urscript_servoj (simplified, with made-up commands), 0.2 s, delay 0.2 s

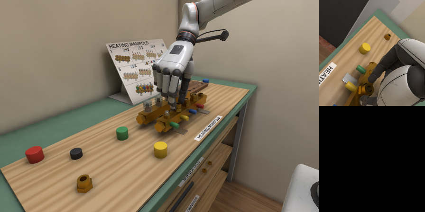R joints 7 12 97 5 100 -145, 533 66 97, 2 -1 -100, -15 99 -1, 17, tips 21 40 176, 22 94 178, 9 62 105, -14 57 94, -31 55 84. Torso joints 325. Base. Camera 209 499 321, 63 -66 -41, -73 -68 -2
servoj([0.1200, 0.2017, 1.6953, 0.0857, 1.7408, -2.5262])
rq_move(223)
set_thumb([0.021, 0.040, 0.176])
set_index([0.022, 0.094, 0.178])
set_middle([0.009, 0.062, 0.105])
set_ring([-0.014, 0.057, 0.094])
set_little([-0.031, 0.055, 0.084])
set_torso([0.325])
set_base([0.000, 0.000, 0.0000])

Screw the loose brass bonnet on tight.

servoj([0.1042, 0.2629, 1.6225, -0.0051, 1.8648, -2.6617])
rq_move(255)
set_thumb([0.021, 0.051, 0.177])
set_index([0.022, 0.085, 0.178])
set_little([-0.030, 0.056, 0.084])
